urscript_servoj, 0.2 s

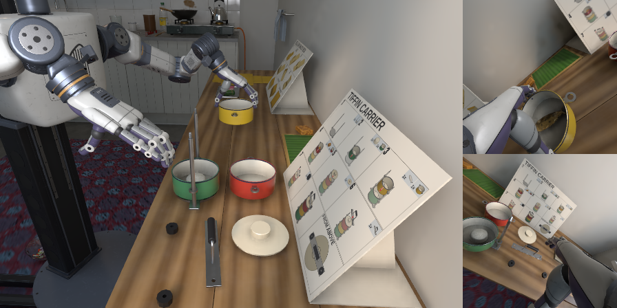R joints 97 66 -85 124 -106 71 -135, 499 -219 203, 0 0 -100, 96 29 0, 96, tips 15 -35 108, 21 127 109, 4 129 110, -13 129 106, -31 124 85. L joints 17 62 -7 130 44 -95 53, 467 361 121, 0 0 -100, -95 -32 0, 96, tips 15 20 119, 21 -116 117, 4 -114 121, -13 -111 119, -28 -105 102. Torso joints 630. Base. Camera 867 -585 473, -35 81 -47, 91 41 1
servoj([1.6885, 1.1457, -1.4751, 2.1715, -1.8584, 1.2397, -2.3564]) # right
rq_move(0) # right
set_thumb([0.015, -0.035, 0.108]) # right
set_index([0.021, 0.127, 0.109]) # right
set_middle([0.004, 0.129, 0.110]) # right
set_ring([-0.013, 0.129, 0.106]) # right
set_little([-0.031, 0.124, 0.085]) # right
servoj([0.3054, 1.0811, -0.1256, 2.2664, 0.7635, -1.6623, 0.9188]) # left
rq_move(0) # left
set_thumb([0.015, 0.020, 0.119]) # left
set_index([0.021, -0.116, 0.117]) # left
set_middle([0.004, -0.114, 0.121]) # left
set_ring([-0.013, -0.111, 0.119]) # left
set_little([-0.028, -0.105, 0.102]) # left
set_torso([0.630])
set_base([0.000, 0.000, 0.0000])

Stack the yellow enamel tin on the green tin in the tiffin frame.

servoj([1.6868, 1.1480, -1.4759, 2.1730, -1.8600, 1.2369, -2.3561]) # right
servoj([0.6252, 0.9863, -0.3242, 2.2951, 0.7818, -1.8859, 1.0113]) # left
set_thumb([0.014, 0.010, 0.122]) # left
set_index([0.020, -0.110, 0.120]) # left
set_middle([0.005, -0.106, 0.123]) # left
set_ring([-0.013, -0.108, 0.120]) # left
set_little([-0.028, -0.108, 0.099]) # left
set_base([0.000, 0.000, 0.0001])
